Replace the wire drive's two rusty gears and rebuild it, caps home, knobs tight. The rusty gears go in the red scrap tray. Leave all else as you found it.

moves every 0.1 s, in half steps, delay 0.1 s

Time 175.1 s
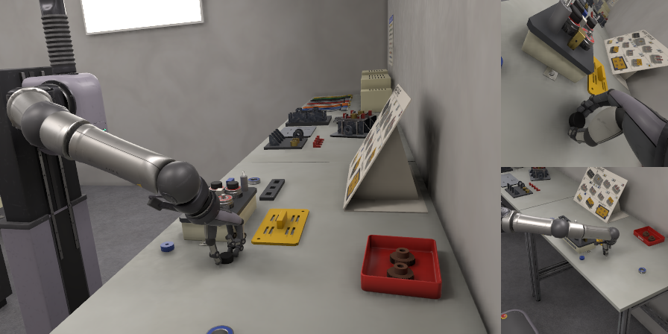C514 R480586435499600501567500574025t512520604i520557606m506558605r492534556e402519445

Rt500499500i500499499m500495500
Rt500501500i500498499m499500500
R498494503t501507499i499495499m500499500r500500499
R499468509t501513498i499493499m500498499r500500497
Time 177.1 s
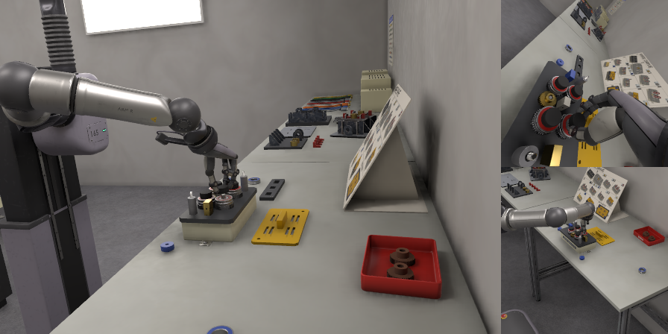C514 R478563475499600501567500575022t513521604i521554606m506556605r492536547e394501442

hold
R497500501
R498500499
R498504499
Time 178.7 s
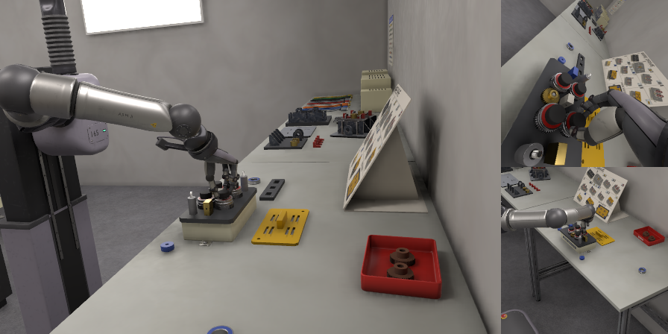C514 R478566475499600501566500575024t512520605i521555606m506557605r492536547e394502442

R500482500t500496500i500504500m500504500
R500472500t500496500i500507500m500505500r500499502
R500476500t501498500r500499504
R499484502i499503500r500499505
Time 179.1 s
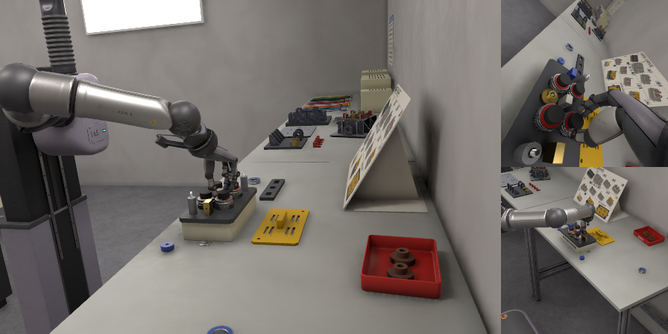C514 R478563474499600501566500575033t512516604i521561606m506561605r492535548e393501442

Rr500499505
Rr500499504
hold
hold
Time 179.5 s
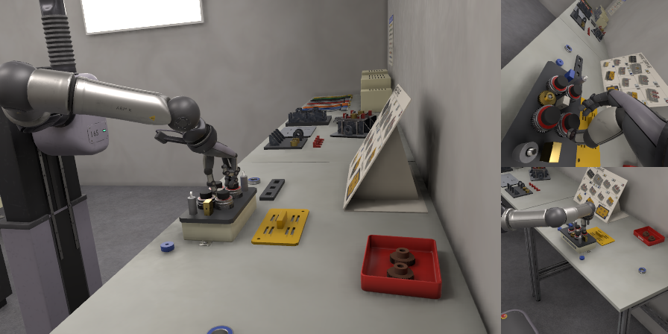C514 R478562474499600501566500575034t513516604i520562606m506563605r492534554e393501442

R501498503t500505500i500494499m500496500r500500501
hold
Rt500505500i500494500m500496500
R501502503t500504500i500496500m500495500
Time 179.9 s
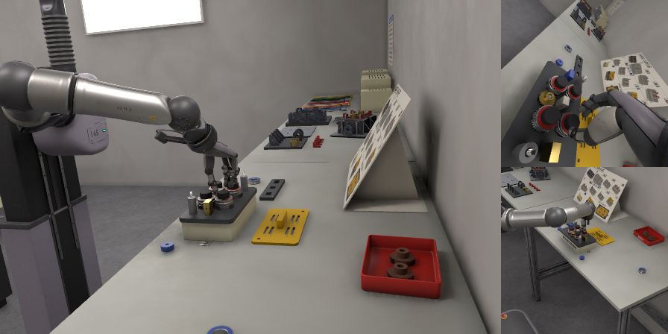C514 R478562474499600501566500575025t513520604i520557605m506559605r492534555e393501442

R499508502t500504500i500496500
R499514502t500504500i500495500m500495500
R499518502t500504500i500496500m500495500
R501518503t500504500i500495500m500495500
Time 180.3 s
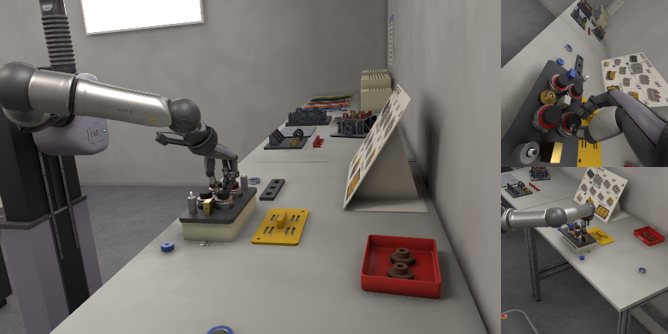C514 R478564474499600501566500575016t513524605i520552605m506554605r492534555e394501442

R499516502t500505500i500496500m500501500
Rt500506500
Ri500499500m500499500
Rt500507498i499497499m499495499
Rt501511496i499494498m499493498r500500498
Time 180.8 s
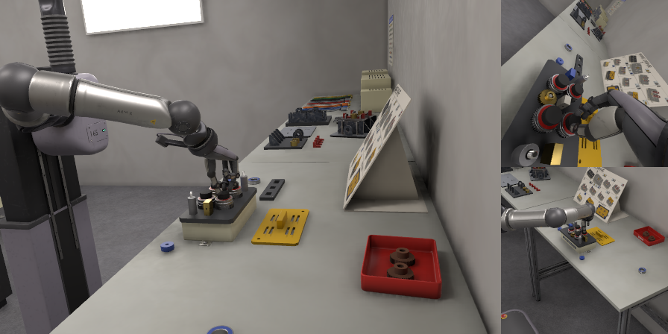C514 R478564474500600501567499575015t513525605i520551606m506555605r492534555e394501442

Rt501514495i499492497m499492497
R498502499499500502500t501511496i499494498m500494497
R501484498499502502500t501503498i500502499m500500498
R511472498499514502500t500493500i500509500m500507500r500500502
R530468499498536499500t500489501i500511500m500509500
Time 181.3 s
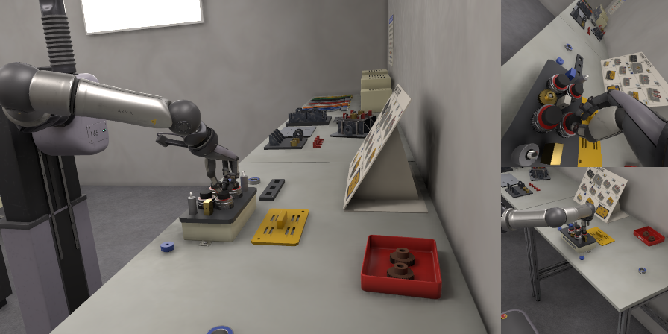C514 R478563474499600501567500574011t513529603i520551605m505553604r492534554e394500442

R556482499498556499500
R580502499498572499500t500494500i500505500e554460541
R597522496500580500500
R603536497500584500500
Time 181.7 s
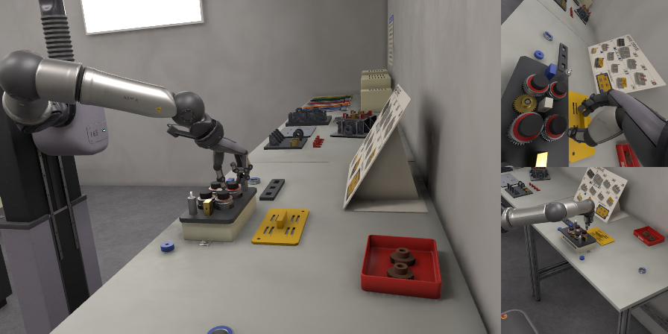C514 R488561473499600501587501549033t513517605i520562605m505562605r492534555e401494448

R601548501500586500500
R595556502498586499500
R581560502498580496500
R560558500498568496500
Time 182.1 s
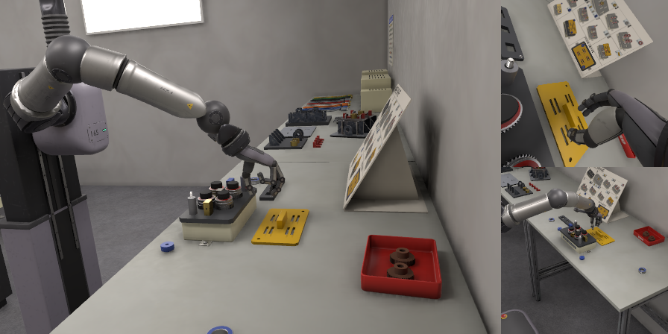C514 R504570472498600502600502503033t513517604i520562605m505563605r492534556e419490467

R538544501498550496500
hold
R506508502
R500502500498504499500
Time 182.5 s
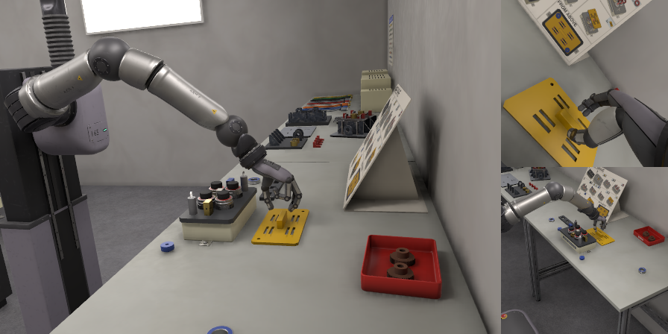C514 R510577472500600502597501476033t513517604i520562605m505563605r492534556e426491479

hold
hold
hold
R498500503
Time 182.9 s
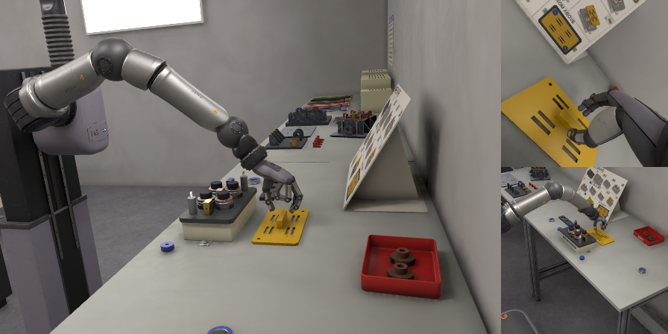C514 R510577472500600501597500475033t513517604i520562605m505563605r492534556e426491480

R497504501
R497516501
R496528499
R497534501
